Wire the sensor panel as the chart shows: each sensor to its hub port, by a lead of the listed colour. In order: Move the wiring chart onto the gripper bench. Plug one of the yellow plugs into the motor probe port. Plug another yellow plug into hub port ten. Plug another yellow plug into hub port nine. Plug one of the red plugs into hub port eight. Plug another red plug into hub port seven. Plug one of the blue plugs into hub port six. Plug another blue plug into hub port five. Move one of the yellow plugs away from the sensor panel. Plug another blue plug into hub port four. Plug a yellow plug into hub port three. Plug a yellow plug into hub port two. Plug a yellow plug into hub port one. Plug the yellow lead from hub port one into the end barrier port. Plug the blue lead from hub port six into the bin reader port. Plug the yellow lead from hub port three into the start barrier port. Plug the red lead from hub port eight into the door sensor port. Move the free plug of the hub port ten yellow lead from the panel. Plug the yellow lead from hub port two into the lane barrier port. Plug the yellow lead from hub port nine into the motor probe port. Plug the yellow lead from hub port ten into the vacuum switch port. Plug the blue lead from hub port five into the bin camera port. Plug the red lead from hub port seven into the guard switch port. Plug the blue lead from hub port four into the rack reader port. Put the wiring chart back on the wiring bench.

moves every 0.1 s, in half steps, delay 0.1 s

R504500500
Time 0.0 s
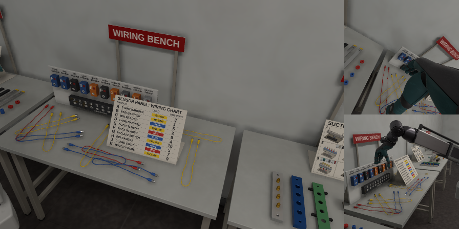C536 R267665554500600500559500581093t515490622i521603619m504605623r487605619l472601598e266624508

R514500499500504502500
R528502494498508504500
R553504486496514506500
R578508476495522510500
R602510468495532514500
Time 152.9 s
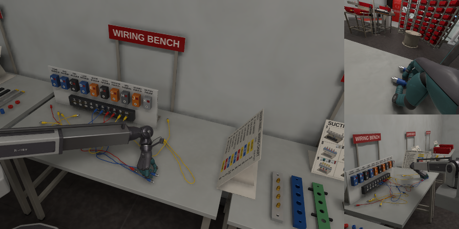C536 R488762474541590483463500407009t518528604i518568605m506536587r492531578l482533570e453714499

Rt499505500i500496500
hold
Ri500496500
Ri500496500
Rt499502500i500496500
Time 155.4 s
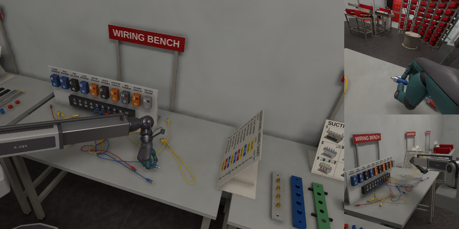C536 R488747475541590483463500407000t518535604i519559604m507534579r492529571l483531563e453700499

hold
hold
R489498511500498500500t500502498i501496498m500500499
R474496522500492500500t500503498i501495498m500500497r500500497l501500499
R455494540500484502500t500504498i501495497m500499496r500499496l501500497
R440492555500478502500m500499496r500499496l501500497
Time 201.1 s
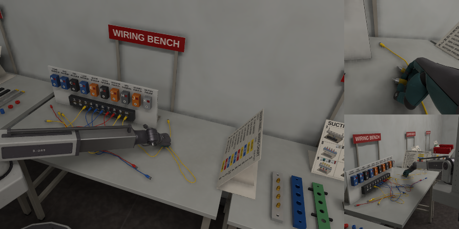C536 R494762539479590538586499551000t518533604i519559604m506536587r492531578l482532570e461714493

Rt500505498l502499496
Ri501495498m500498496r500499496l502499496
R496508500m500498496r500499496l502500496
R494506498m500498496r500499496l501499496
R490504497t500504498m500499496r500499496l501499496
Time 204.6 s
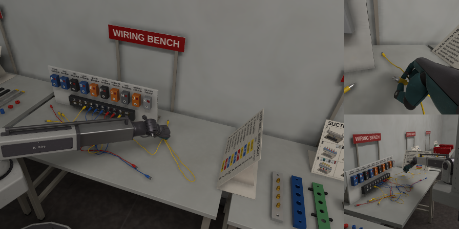C536 R493747538477590538586500551000t518535604i519560605m507534578r492529571l483531562e459700491

R494486500t500503498i501495497l500500501
R486468499500502498500t500504498i501494497m500499498r500500497l501500499
R470448498502506498500m500499496r500499496l501500498
R454434498502510500500m500499496r500499496l501500497
R427428496500514500500t500505497i501494497m500499496r500499496l501500497
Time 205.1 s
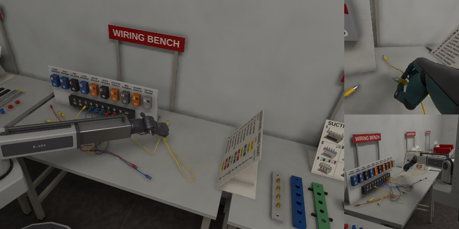C536 R489740537479590539587499549000t518535604i519559604m507533576r492529570l483531561e455695491

R405434495500516500500t500506497i501493496m500500496r500500496
R397450494500518500500t500507496i501492495
R403468492498518502500t501508496i502491495m500500497r500500497l500500499
R415482495498516502500t501509495i502490494
R428490500500512502500t501510495r500500497
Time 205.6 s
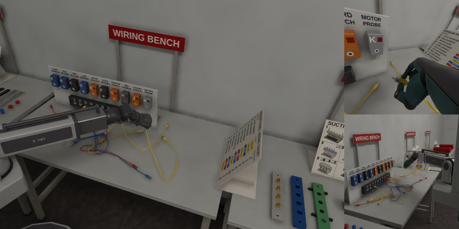C536 R466725535485590542594499535000t518535604i519559604m507533571r492529566l483531558e427682489

R450494504500508502500i502490494
R470498504
R488500505500502502500t500508496i502491495
R496500502t500505497i501494497l501500500
Rt500503498i501495498
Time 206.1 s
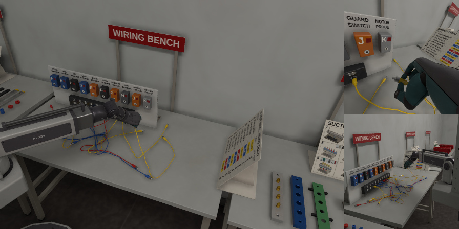C536 R454724535488590543596500528000t518536604i519559604m507532570r492528564l483531557e414680489

Ri501495497
hold
hold
R497500512498502502500
R492498527498504504500
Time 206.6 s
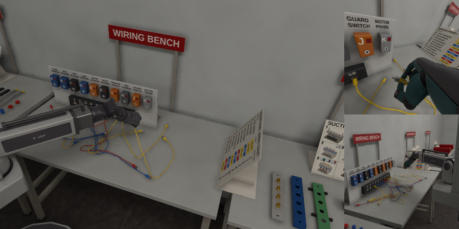C536 R454723535487590543596500528000t518535604i519560604m507532570r492528564l483531556e414680489

R482500550499510510500
R472502572497518514500
R459502595497526518500i501494497
R447500612497532518500t500505497i501493496
R435498613497540518500t500506496i501492495
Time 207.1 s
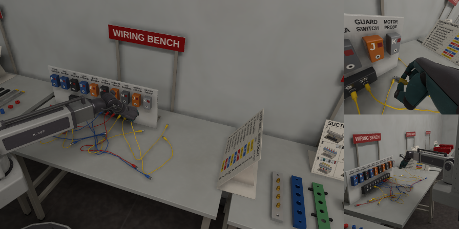C536 R447724550484589543598510516000t518535604i519560604m507532570r492528564l483531556e410678505

R424496604499546516500t500507496i501491495
R404498586499544512500t500508495i502490494
R383502567498540506500t501509495i502489494
R371506548498532500500
R368508534498522496500
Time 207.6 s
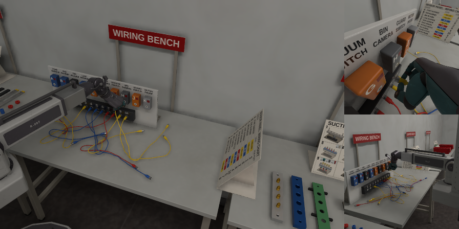C536 R424723575491588547595522477000t518536604i519559604m507532570r492528564l483531556e388675534

R366514525497514492500i502490494
R365520517497508490500
R364528511497502490500
R362538509497498488500
R368552510497496488500
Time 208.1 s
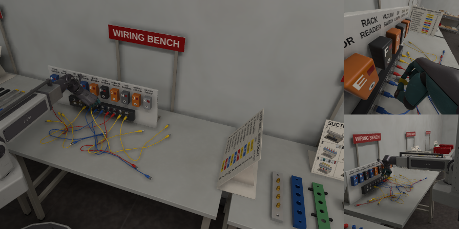C536 R388727581505589545593513465000t518536604i519559604m507532570r492528564l483531556e352681541

R381566513497494488500
R401570518497492490500
R423566520497492492500
R456552526498494496500
R487536533498496498500
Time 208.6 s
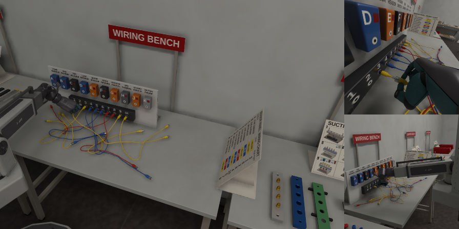C536 R358743585513589544595501469000t518536604i519559604m507532570r492528564l483531556e324697544

R502518532i502491494
R506506528t500505497i501494497
R505500516t500503498i501495498
hold
hold
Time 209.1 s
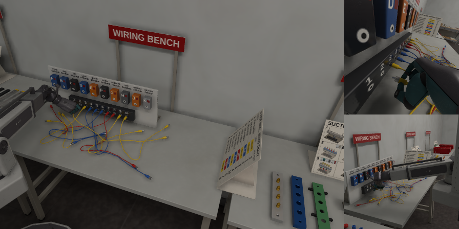C536 R356748592514589543596500471000t518536604i519559604m507532570r492528564l483531556e322701551

Ri501494497
hold
hold
R504500500
hold
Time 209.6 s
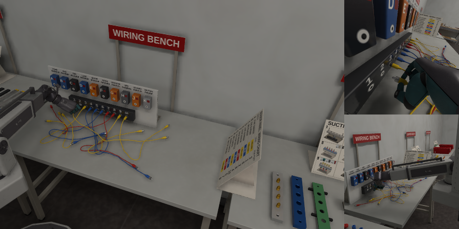C536 R356748592513589543596500471000t518536604i519560605m507532570r492528564l483531556e322701551

hold
hold
R507504511
R512508523
R514508527
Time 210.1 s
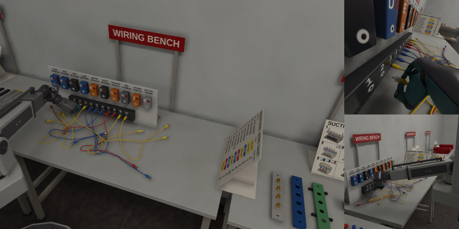C536 R357749593513589543596500471000t518536604i519560605m507532570r492528564l483531556e323701552

R512504525
R510502519
R507500511
R507500508
R507500508t500504498i502493496
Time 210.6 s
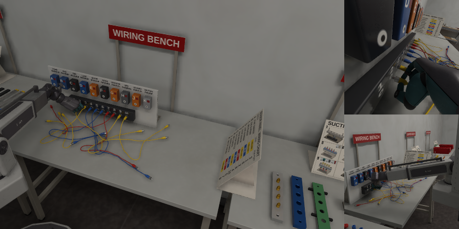C536 R359750599514589543596500471000t518535604i519559605m507532570r492528564l483531556e325702557

R505500508t500506497i502492495
R503498508t500507496i502492495
R500496506t500508495i501491494
R498494506t501509495i501490494
Rt502509495
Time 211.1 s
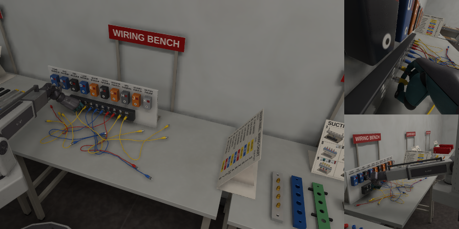C536 R359749600514589543596499471000t517536604i519559604m507532570r492528564l483531556e325702558

hold
R502498504
hold
hold
hold
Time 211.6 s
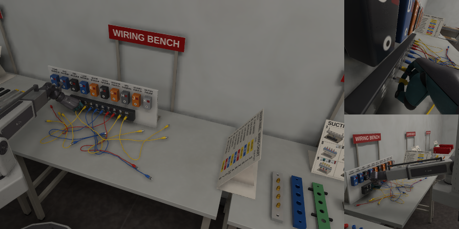C536 R358749600514589543596500471000t517536604i519559604m507532570r492528564l483531556e324701558

R500498502
R500498500
R500498496
R500500494
R499500490t501506497i502492496
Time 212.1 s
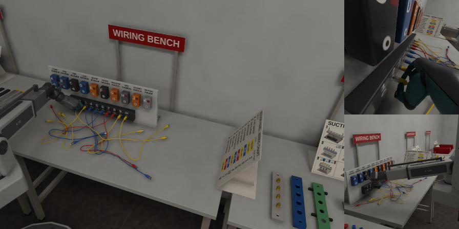C536 R358748600513589544596500471000t518536604i519559604m507532570r492528564l483531556e324701558

R501500492t500503498i501495497
R502500496
R502500498
hold
hold
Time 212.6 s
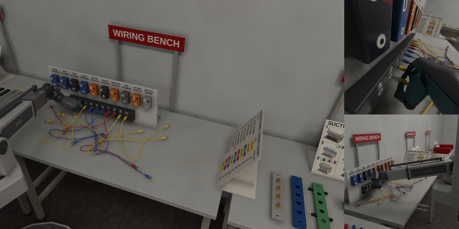C536 R358748598513589543596500471000t518536604i519560604m507532570r492528564l483531556e324701556

R506506502
R510510505
R511508507
R507502508
R505500508i501494497
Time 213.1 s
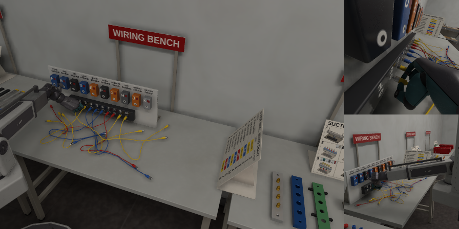C536 R359750599513589543596500471000t518536604i519560604m507532570r492528564l483531556e325702557

R505500510t500505497i501493496
R505500508t501506497i502492496
R502498506t501507496i502491495
R498498506t501508495i502490495
R498496506t501509495i502489494
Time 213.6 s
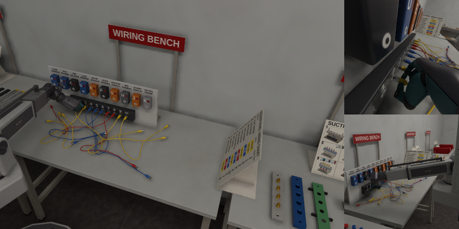C536 R359749600514589543596499470000t518536604i519559604m507532570r492528564l483531556e325702559

R498496504
hold
hold
hold
hold
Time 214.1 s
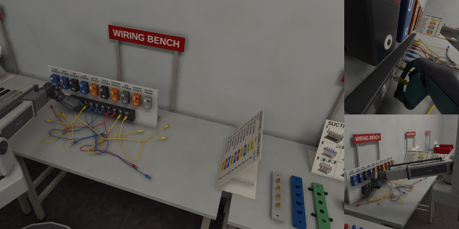C536 R358749600514589543596500471000t519536604i521559604m507532570r492528564l483531556e324702559

Rt501514492i501485490l501500501
R502498506t501516490i501484488
R503500510t501517489i502483488
R503500512l500500501
R505500514
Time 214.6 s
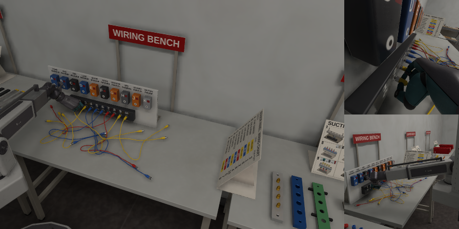C536 R358749601513589543596500471000t518536604i519558603m507532570r492528564l483531556e324702559

R505500516
R505500518
R505500518
hold
R503502512
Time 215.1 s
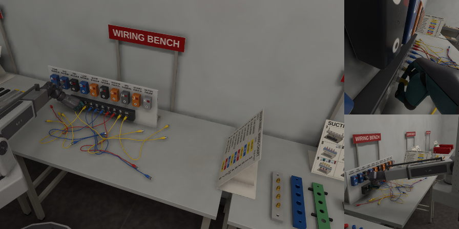C536 R359749602514589544596500470000t517537603i519559604m507532570r492528564l483531557e325702561

hold
R503502512
hold
hold
R500502506
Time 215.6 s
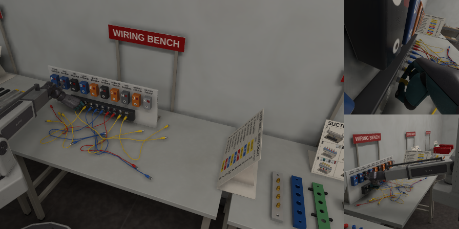C536 R359749602514589544596500470000t517537603i519559604m507532570r492528564l483531557e325702561

R500500500
R500502498
R498502496t501513493i503487492
R500500498t500505498i501495498r500500499
R500500502t499500500i500501500r500500501
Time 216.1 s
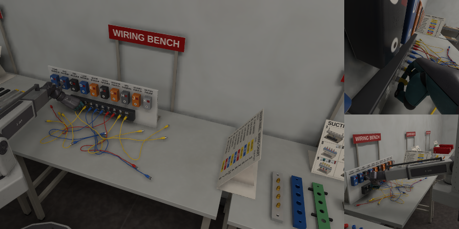C536 R359749602514589544596500471000t518536604i519559604m507532570r492528564l483531557e325702560

Rt499499500r499500500
R502500500r500500499
R502500498t500498500i500500499r500500499
R500500494t500497499i500502500
R497494486t499492499i499506501m500500504r500500503l500500503
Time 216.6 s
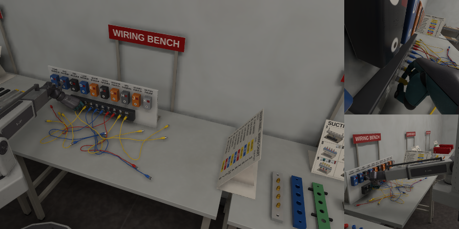C536 R359749602513589543596500471000t518535604i519561604m507532570r492528564l483531557e324701560

R494486478t500493501i499508501m500502509r500499505l500500505
R492478469t500495501i499505501r499502509l500501510
R489472463500498500500t500499500m499503509r499501506l500501506
R483466459498492502500i500499500m499502508r499501504
R479466460498480504500m499501503r500501503l500501502
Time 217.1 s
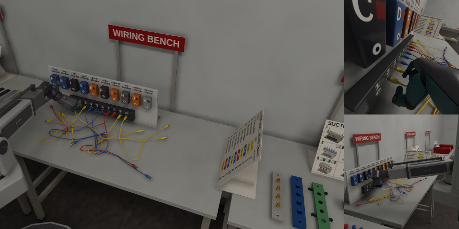C536 R356744595513589544596500471010t518527604i517569605m507534579r492529573l482531565e323698553

R476470470496460506500m500501503r500501503l500501502
R473478484494442506500m500501503l500501502
R471488494494430506500m500501503r500501503l500501505
R470496496496426504500m500501502
R471502494500424502500l500500502
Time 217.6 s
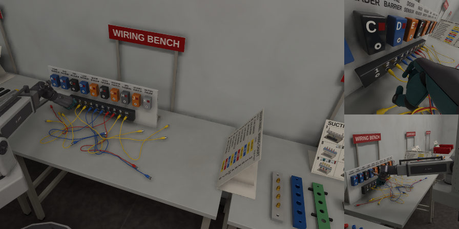C536 R348738588491591541599504512010t517527604i518568605m506536585r492530577l482532568e325690536

R472510496502426502500m500500501l500500501
R480520498504434500500m500500501
R488526501506444500500
R500532504508458499500
R510532505506470500500
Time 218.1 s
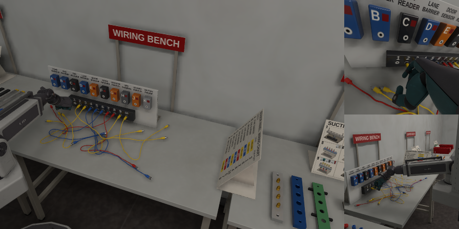C536 R340741587470591529573503568010t517527604i518568605m506536587r492531579l482532570e334693527

R512528503504482500500
R512518501504490500500
R508510499
R506504502500498502500
R504500502
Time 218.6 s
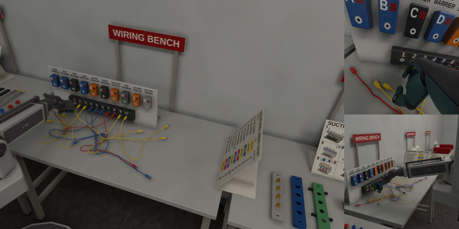C536 R341747588466590527561499579010t517527604i518568605m506536587r492531579l482532570e340699526

hold
R500502500
R493514509
R485526519
R478540528500498500500
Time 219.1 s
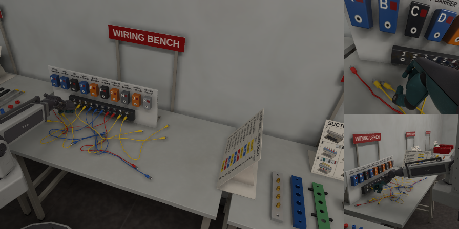C536 R341748588465590527561500579010t517527604i518568605m506536587r492531579l482532570e340700527

R474548532
R480546528500498500500
R489540517
R494532506
R498524500
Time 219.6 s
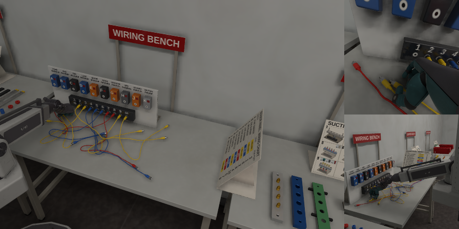C536 R335760595465590526560500580010t517527604i518568605m506536587r492531579l482532570e336710534

R502512500
hold
Rt500503500i500497500
Rt500505501i500496500
Ri500496500
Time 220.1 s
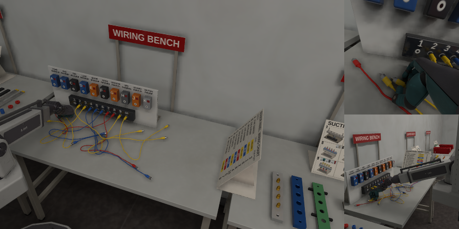C536 R335762595465590527560500580009t518527603i518567605m506536587r492531579l482532570e336712534

Ri500496500
Rt499499500i500496500
Ri501496500
Ri501496500
Ri501496499
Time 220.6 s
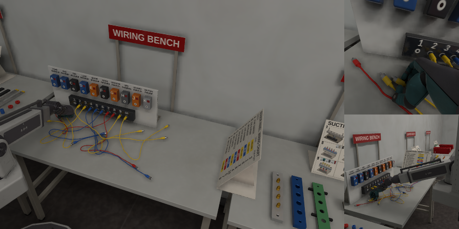C536 R335762595465590526560500580005t518528604i519561604m506536587r492531579l482532570e336712534

Ri500495499
Ri500495498
R500504500i500496499
R496500496t499502500i500499499
R494496494t500504499i501497498m500499498r500500497l501500499
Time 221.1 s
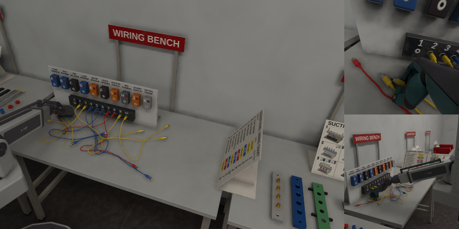C536 R335762595465590526560500580002t518528604i519555603m506536587r492531579l482532570e336712534

R496492496t500506499i501496497m500498496r500499496l501499496
R500482500i501495497m500498496r500499496l502499496
R502470502m500498496r500499496l502499496
R504460500t500504498i501494497m500498496r500499496l501499496
R504452498m500498496r500499496l501499496
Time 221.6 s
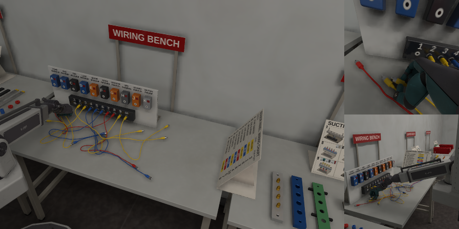C536 R333759595465590526560500580000t518532604i519556603m506534583r492530575l483531566e335708533

R504450500m500499496r500499496l501499496
R502454500m500499496r500499496l501500496
R502468500m500499496r500499496
R502484500m500499496r500499496l500500498
Rm500499496r500499496l500500498
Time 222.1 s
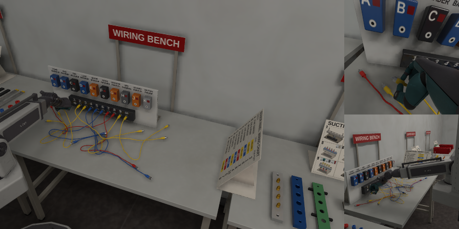C536 R333747594465590526560500580000t518533605i519556604m507532577r492529569l484530560e335699532

hold
Rm500500497r500500497l500501499
R506504504
R521518516
R532534528m500501498r500501498
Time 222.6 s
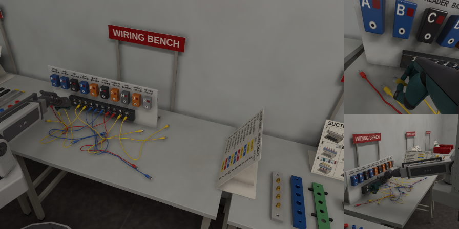C536 R334747595465590527560500580000t518533605i519556604m507531572r492528566l483531557e335699533

R524544520
R511550507
R504550502
R502542502t500504497i502492495r499500498
R502528502
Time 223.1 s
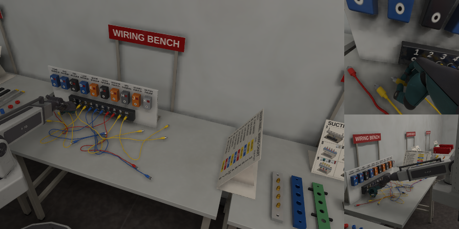C536 R338758599465590526560500580000t518533605i519556604m507532570r492529565l483531557e339709537

R502518502
R502510502t500502498i499496497m500501505r500500502l500500502
R502508500i498500499m500501511r500501506l500500506
Rt499498500i497506500m500502510r499503513l500501512
R502510502t499495501i498508501m500503509l500500508
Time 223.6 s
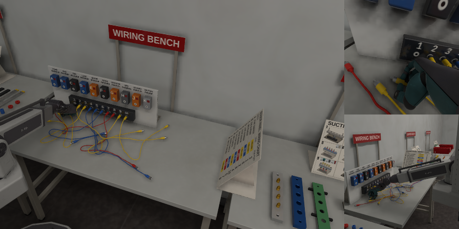C536 R338762599466590527560499580000t518534604i520558604m507533574r492529567l483531559e338712538

R502508502t499494502i498508501m499503508l500501506
Rt499500501i499500500l500501506
Rt499504500i500495499m500500501r500499498l500501502
Rt499506499i501493498m501498496r501499496l501499497
hold
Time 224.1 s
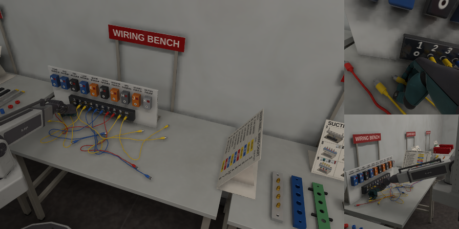C536 R338763599465590527560500580000t519534603i519561603m506536586r491531578l482532570e338712538

Rm500498496r500499496l502499496
Rm500498496r500499496l502500496
Rm500499496r500499496l501500496
R502504502m500499496r500499496l501499496
R502502502t499504499i500496499m500499496r500499496l500499496
